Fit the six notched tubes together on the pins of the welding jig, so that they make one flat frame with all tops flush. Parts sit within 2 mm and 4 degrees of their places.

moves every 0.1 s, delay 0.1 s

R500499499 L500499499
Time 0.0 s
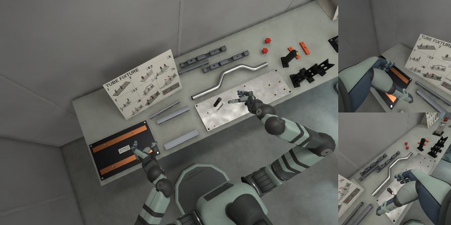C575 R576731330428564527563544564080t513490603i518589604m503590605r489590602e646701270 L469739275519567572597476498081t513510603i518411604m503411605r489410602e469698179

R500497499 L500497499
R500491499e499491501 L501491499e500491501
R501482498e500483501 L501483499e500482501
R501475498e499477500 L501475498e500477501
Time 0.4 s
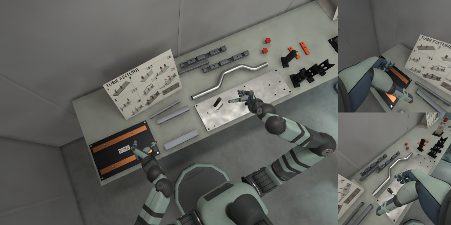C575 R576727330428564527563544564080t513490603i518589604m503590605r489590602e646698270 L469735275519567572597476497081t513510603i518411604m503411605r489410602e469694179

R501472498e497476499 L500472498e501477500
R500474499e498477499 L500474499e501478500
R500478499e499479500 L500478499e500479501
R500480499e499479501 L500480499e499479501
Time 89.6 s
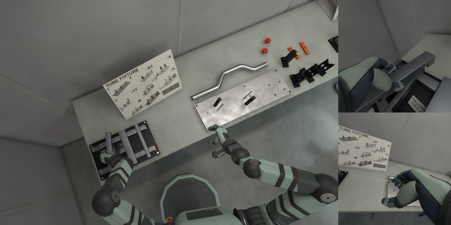C575 R545739284455589504505498600046t512510605i518569605m503569606r489569602e626679232 L409786266491589545598501518025t512481604i517443605m503443605r489444602e442687216

L472506480500488501500
L480509485500491501500
L490509492500494500500
L497507497
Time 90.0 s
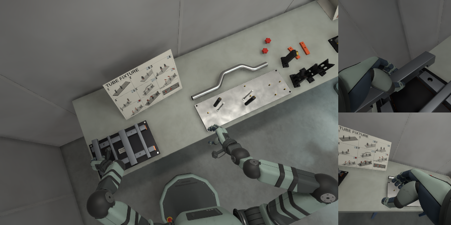C575 R545739284455589504505498600046t512510605i518569605m503569606r489569602e626679232 L398790259483589543594501534025t512481604i517443605m503443605r489444602e439690217

L501503499
hold
hold
hold
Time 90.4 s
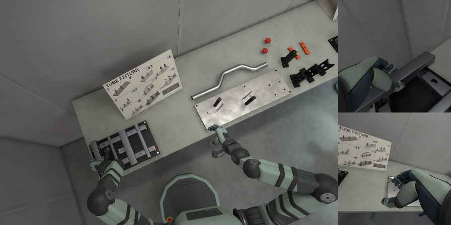C575 R545739284455589504505498600046t512510605i518569605m503569606r489569602e626679232 L398792259483589543594501535025t512481604i517443605m503443605r489444602e439691217

hold
hold
L502498499
L503498499
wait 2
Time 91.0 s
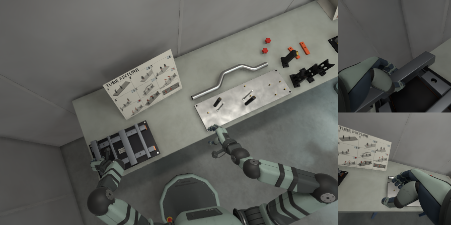C575 R545739284455589504505498600046t512510605i518569605m503569606r489569602e626679232 L398792259483589543594501535025t512481604i517443605m503443605r489444602e439691218

hold
L500501499
L500504500500499499500
L500506501501499498500
L500506501501499498500
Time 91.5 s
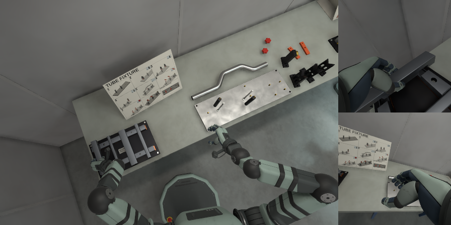C575 R545739284455589504505498600046t512510605i518569605m503569606r489569602e626679232 L398794259484589543593499536025t512481604i517443605m503443605r489444602e438693218

L500504500
L501503499
L501503498
L501505498
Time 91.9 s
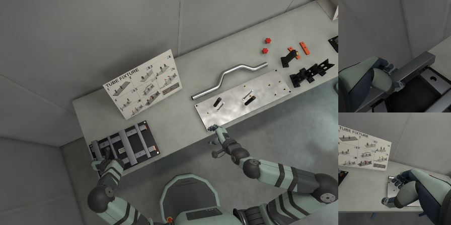C575 R545739284455589504505498600046t512510605i518569605m503569606r489569602e626679232 L397796259485589543593499536025t512481604i517443605m503443605r489444602e438695219

L501506499
L501507499
L501505499t501480494i499509498m501505499r501505498
L501504499
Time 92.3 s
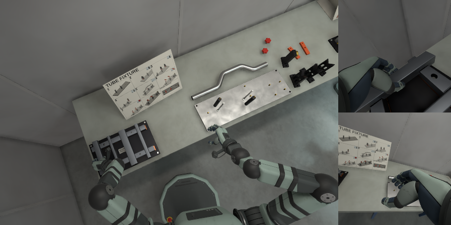C575 R545739284455589504505498600046t512510605i518569605m503569606r489569602e626679232 L397800259485589543593499536025t512481604i517443605m503443605r489444602e437697221

hold
hold
Lr500504499
hold
L501499498
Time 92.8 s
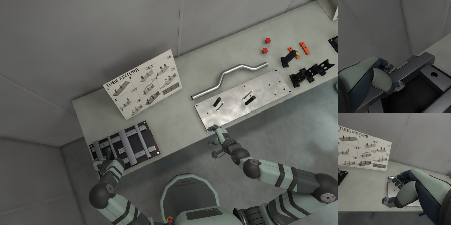C575 R545739284455589504505498600046t512510605i518569605m503569606r489569602e626679232 L397800259485589543593498536025t512480604i517443605m504443605r489444602e437698221

L501501498
L501503499
L501504499
L501505499t501485496i500507498m500504498r501503499
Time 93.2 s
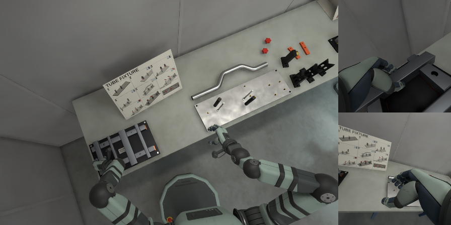C575 R545739284455589504505498600046t512510605i518569605m503569606r489569602e626679232 L398802259485589543593499536025t512480604i517443605m504443605r489444602e437699222

Lt500495499i500503499m500501499r500501500
Lt500501500i500499500m500499500r500499500
L501498499
Li500499500m500499500r500499500
Lt500501500i500499500m500499500r500499500
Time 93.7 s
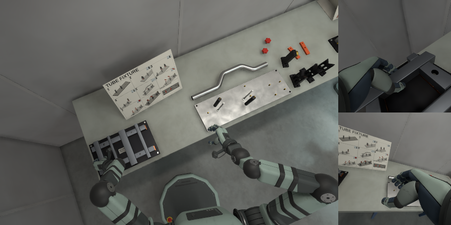C575 R545739284455589504505498600046t512510605i518569605m503569606r489569602e626679232 L398803259485589543593499536029t512482604i517441605m504441605r489442602e437700222

Lt500503500i500497500m500497500r500497500
Lt500506500i500494500m500493500r500492500
Lt500508500i500491500m500491500r500490500
Lt501505500i501493500r500492500
hold
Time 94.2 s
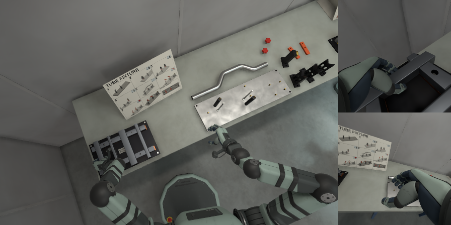C575 R546739284455589504505498600046t512510605i518569605m503569606r489569602e626679232 L398803259485589543593499536043t512489605i517434605m504434605r489434602e437700222

L500498499i501499500
L500491499
L501482498
L502470493
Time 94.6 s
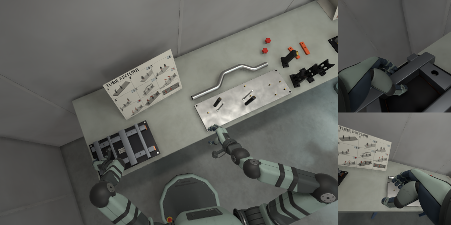C575 R545739284455589504505498600046t512510605i518569605m503569606r489569602e626679232 L397801259485589543593499536046t513490604i518431605m504432605r489431602e437697221

L503463487t500502500i500498500m500498500r500498500
L504462478t500505500i500495500m500495500r500494500
L505465471t500508500i500492500m500491500r500491500
L505468468t500510500i500490500m500490500r500490500
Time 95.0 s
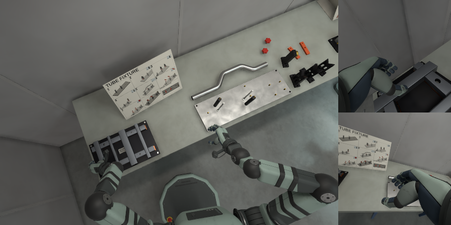C575 R546739284455589504505498600046t512510605i518569605m503569606r489569602e626679232 L398786253485589543593499536052t513493605i518428605m504428605r489428602e438684208

L505470467
L505472467
L505476471
L503483479
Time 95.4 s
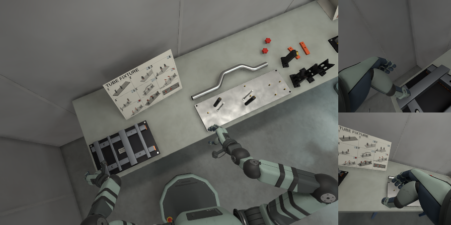C575 R545739284455589504505498600046t512510605i518569605m503569606r489569602e626679232 L400774239485589543593499536069t513502604i518420605m504420605r489420602e440675192

L502489487
L501495494
hold
hold
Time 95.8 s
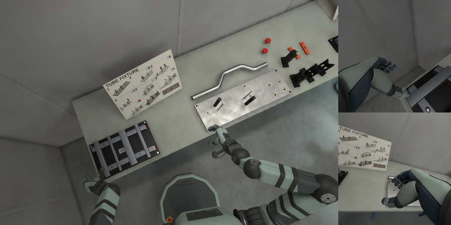C575 R546739284455589504505498600046t512510605i518569605m503569606r489569602e626679232 L401770235484589543593499536070t513502604i518420605m504420605r489419602e441673188

L501499499
hold
hold
hold
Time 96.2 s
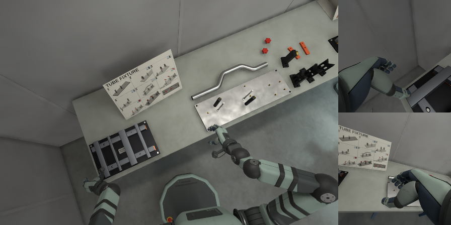C575 R545739284455589504505498600046t512510605i518569605m503569606r489569602e626679232 L401770235484589543593499536070t513502604i518420605m504420605r489419602e442673188

hold
hold
hold
hold
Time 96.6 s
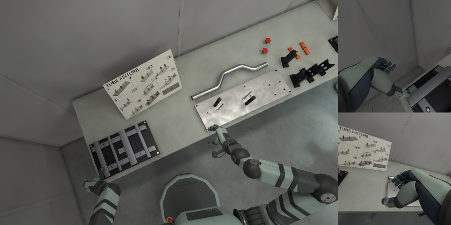C575 R545739284455589504505498600046t512510605i518569605m503569606r489569602e626679232 L401770235484589543593499536070t513502604i518420605m504420605r489419602e442673188

hold
hold
hold
hold
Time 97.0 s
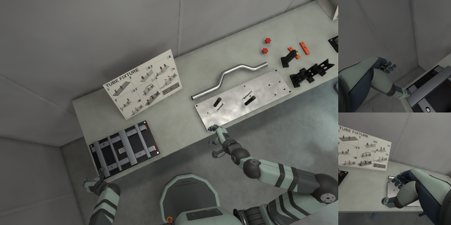C575 R546739284455589504505498600046t512510605i518569605m503569606r489569602e626679232 L401770235484589543593499536070t513502604i518420605m504420605r489419602e442673188

done
